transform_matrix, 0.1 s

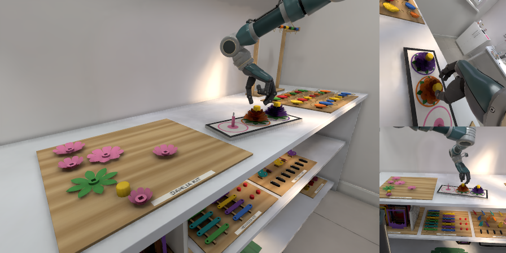R 304 -575 94, 0 0 -100, -92 -38 1, 35, tips 15 22 124, 24 72 125, 6 71 125, -10 41 66, -21 39 60. Base. Camera 100 158 261, 54 -77 -35, -82 -57 -2
matrix: 0.381 -0.924 -0.004 0.304 -0.925 -0.381 -0.004 -0.575 0.002 0.006 -1.000 0.094; gripper: 0.035; thumb: 0.015 0.022 0.124; index: 0.024 0.072 0.125; middle: 0.006 0.071 0.125; ring: -0.010 0.041 0.066; little: -0.021 0.039 0.060
base: 0.000 0.000 0.000

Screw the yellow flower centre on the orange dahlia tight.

matrix: 0.445 -0.896 -0.005 0.300 -0.896 -0.445 -0.003 -0.582 0.001 0.006 -1.000 0.096; thumb: 0.015 0.021 0.124; middle: 0.006 0.072 0.125
